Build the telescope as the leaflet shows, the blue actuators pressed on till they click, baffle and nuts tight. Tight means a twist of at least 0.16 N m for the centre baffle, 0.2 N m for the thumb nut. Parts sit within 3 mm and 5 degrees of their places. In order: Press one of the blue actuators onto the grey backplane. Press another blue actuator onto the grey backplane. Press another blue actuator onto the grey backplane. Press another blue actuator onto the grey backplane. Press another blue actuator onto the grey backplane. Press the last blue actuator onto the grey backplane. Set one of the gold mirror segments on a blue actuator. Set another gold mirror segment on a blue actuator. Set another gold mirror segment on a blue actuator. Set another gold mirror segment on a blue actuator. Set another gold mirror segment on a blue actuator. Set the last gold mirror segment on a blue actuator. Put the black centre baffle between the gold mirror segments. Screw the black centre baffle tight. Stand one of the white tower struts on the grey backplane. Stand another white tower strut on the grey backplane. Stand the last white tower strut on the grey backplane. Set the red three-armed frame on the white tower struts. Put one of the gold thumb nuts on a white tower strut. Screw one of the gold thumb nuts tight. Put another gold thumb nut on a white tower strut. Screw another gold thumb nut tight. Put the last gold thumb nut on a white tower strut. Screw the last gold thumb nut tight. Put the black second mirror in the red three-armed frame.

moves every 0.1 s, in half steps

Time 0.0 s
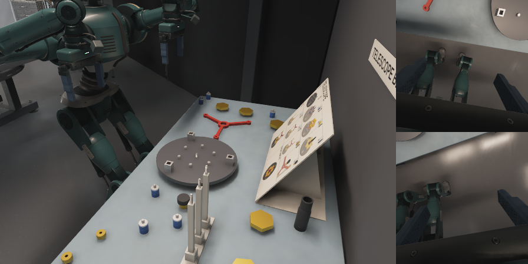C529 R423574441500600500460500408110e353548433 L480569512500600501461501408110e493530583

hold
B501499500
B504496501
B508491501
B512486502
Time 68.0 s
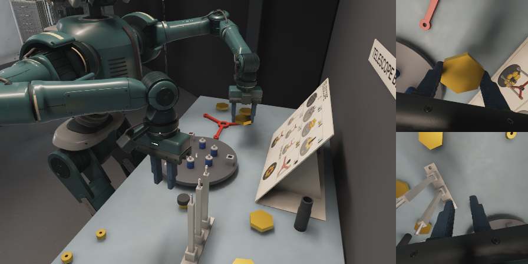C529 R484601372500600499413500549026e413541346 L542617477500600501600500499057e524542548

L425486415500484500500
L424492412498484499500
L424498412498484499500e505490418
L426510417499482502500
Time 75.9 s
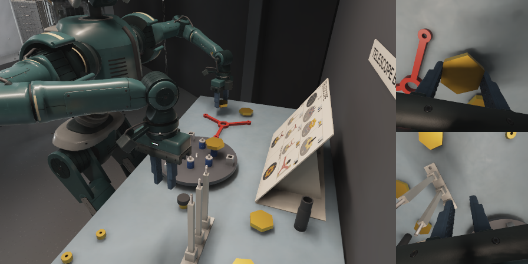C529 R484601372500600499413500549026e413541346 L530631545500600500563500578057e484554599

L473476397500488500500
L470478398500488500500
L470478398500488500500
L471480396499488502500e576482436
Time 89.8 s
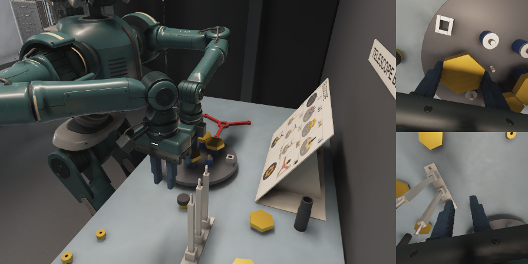C529 R484601372500600499413501549026e413541346 L497625432500600500533500594062e521550500

L500502500
hold
hold
hold
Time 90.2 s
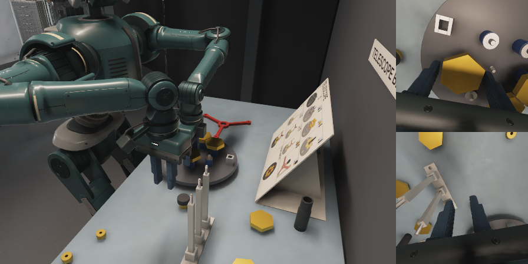C529 R484601372500600499413500549026e413541346 L497626432500600500533500594069e521550500

R499500473500502500540 L501476503500504500500
R497502444500502500540 L506454511500508500500
R489510418502504501540 L515448535500518500500
R488518406500504500540 L523460561502530501500
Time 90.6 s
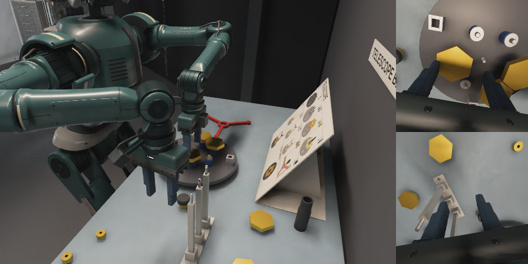C529 R483602360500600500414500551049e410543345 L499617437500600500542500591069e522546504

R508524402500504500534 L532472579502536501500
R534526408500504500500 L538484586500538500500
R563528421499504502500 L540494589500538500500e512486598
R580528436497504501500e589488508 L540498591502540501500
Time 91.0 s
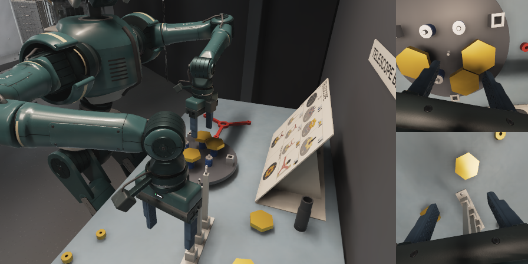C529 R489607343500600501416499554078e414545345 L506614453501600499563500578069e526543523

R593530457498504499500e601488516 L540500591502540501500
R599532471498504499500e608502523 L540504589502538501500
R603536486498504499500e611516531 L540506589502538501500
R599544500498504499500e610522539 L541506587500540500500
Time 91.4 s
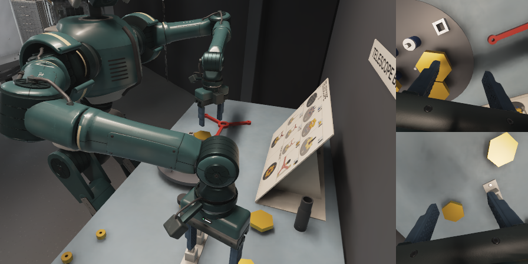C529 R509614336499600500417499556078e436545350 L514615471500600500582500557069e525543544

R591554518498504499500 L542508590500540500500
R577560533496504498500 L540510589502540501500
R553560542499504497500 L540508589502540501500
R528554539499504497500 L540508589500540500500
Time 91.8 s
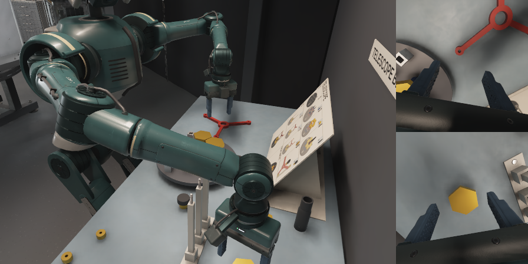C529 R525627342499600500419500559078e453551358 L524617493500600500596500528069e519545563

R511532525 L542506590500538500500
R504510511 L543506588500538500500e455504569
R501502503 L543506588500540500500
L541504583500540500500
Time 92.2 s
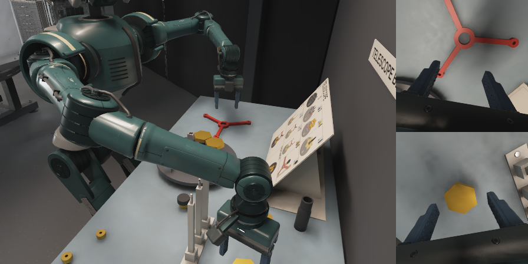C529 R526630345500600499420500559078e455553359 L533618511500600499600500500069e509547579

L536504576502534501500
L530502560502528501500
L517502534500516500500
hold
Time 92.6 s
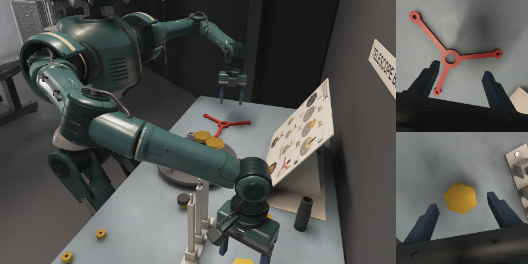C529 R526630345500600499420500559078e455553359 L538619522500600499599500483069e503548586

hold
hold
R507522503
R515544505
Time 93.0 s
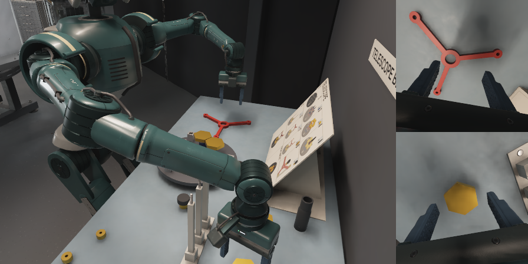C529 R526632345500600499420501560078e455554359 L538619522500600500599500484069e503549586

R513556506
R505548503
R502530501
hold
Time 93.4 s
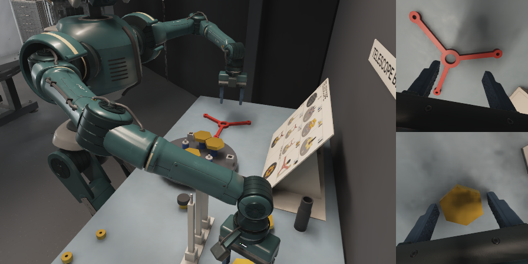C529 R528641346500600500420500560078e459560362 L538619522500600500599500484069e503549586

R502500501
R500500500500500500460
R500500500500502500460
R500500500500500500460
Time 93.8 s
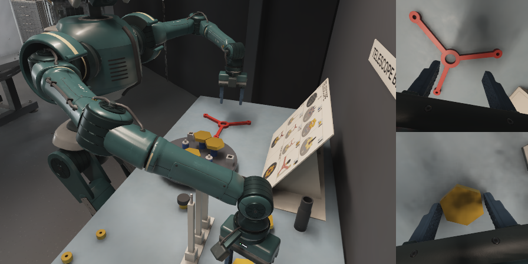C529 R528641346500600500420500560064e459560362 L538619522500600500599500484069e503549586

R500500500500500500460
R500500500500500500460
R500500500500500500490
R500500500500500500490
R500500500500500500490
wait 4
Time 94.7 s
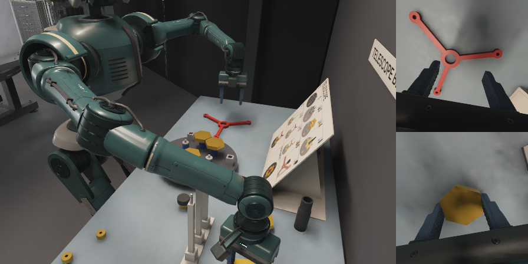C529 R528641346500600500420500560057e459560362 L538619522500600500599500484069e503549586

R505478509500502500500
R511456525
R520446551500504500500
R526454578500506500500
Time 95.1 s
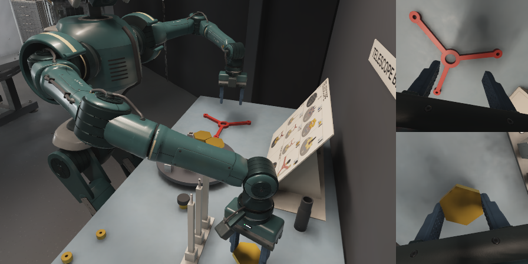C529 R531633353500600500421500562057e459556362 L538619522500600500599500484069e503549586

R527462598500508500500
R523466608500508500500
R512468611501508498500
R504472610501506498500e511466514
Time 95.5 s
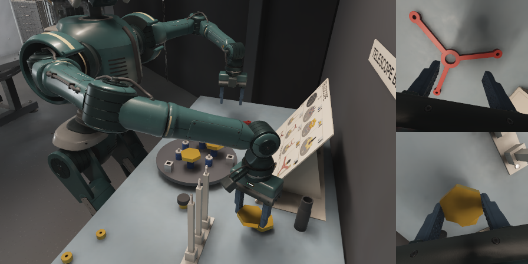C529 R535626376501600499425501566057e462550365 L538619522500600500599500484069e503549586

R494474609500506500500
R485476610502508501500
R478478611502508501500
R470478607501506498500
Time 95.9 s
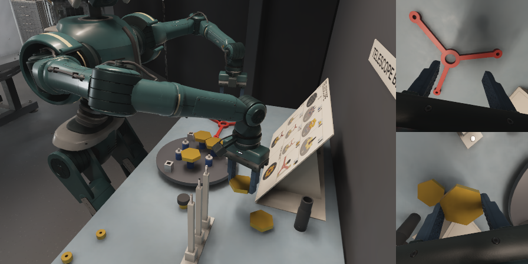C529 R531621399500600499428500570057e465544368 L538619522500600500599500484069e503549586

R463480609500506500500
R456484605502508501500
R450490603502508501500
R449494597501508498500
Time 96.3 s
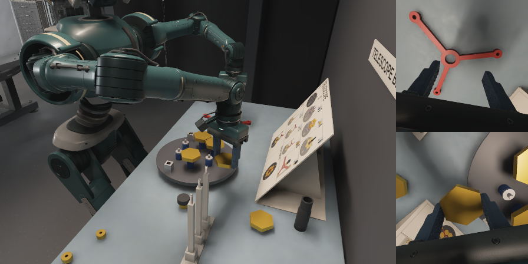C529 R521618421500600500432501573057e467539371 L538619522500600500599500484069e503549586

R448500593500506500500e520482529
R450506585502506501500e523488532
R463508562e519496526
R479508536500504500500e512500517
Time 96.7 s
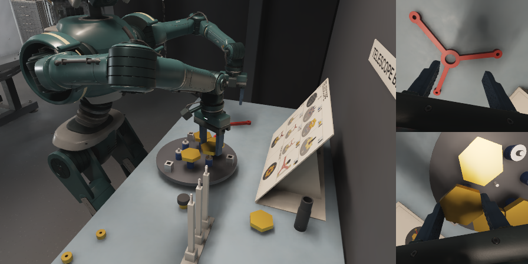C529 R512619436500600499435500576057e471537377 L538619522500600500599500484069e503549586

R491504516e506500507
Re500500500
hold
hold
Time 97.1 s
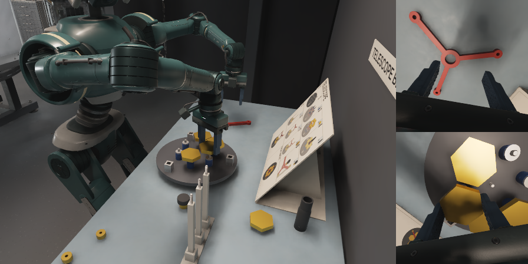C529 R511619437500600499436500576057e472537378 L538619522500600500599500484069e503549586

R500504500
R500510500
R500516500
R501520498
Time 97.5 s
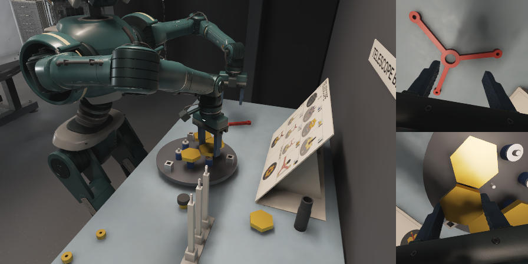C529 R511622437500600499436500576057e472538378 L538619522500600500599500484069e503549586

R500524500
R500522500
R500514500
hold
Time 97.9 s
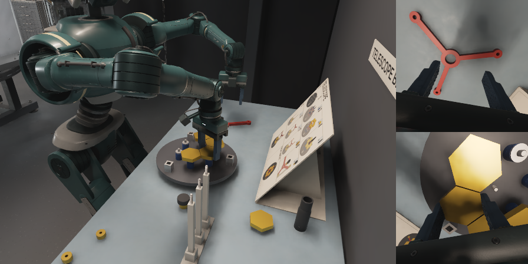C529 R511625437500600499436500576057e473540379 L538618522500600500599500484069e503549586

hold
R500508500503500499512
hold
R499506497500500500500
hold
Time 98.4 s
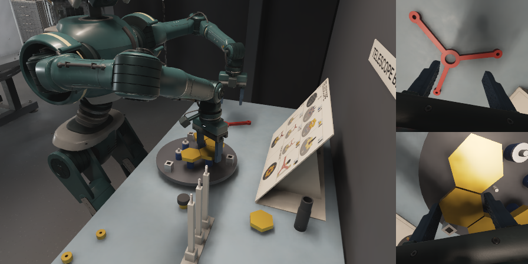C529 R511626437500600500436500576069e473541378 L538619522500600500599500484069e503549586

R500500500
hold
hold
hold
R502474496500498500500
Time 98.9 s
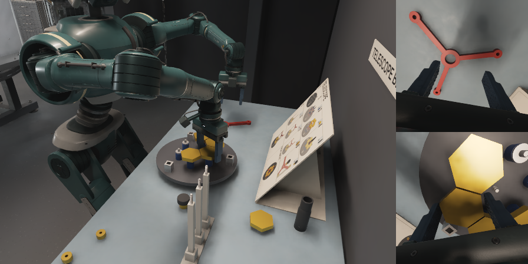C529 R511626437500600500435500576069e473541378 L538619522500600500599500484069e503549586

R505452489500494500509
R517448464500486500500
R530460435500476500500
R543476412499470502500
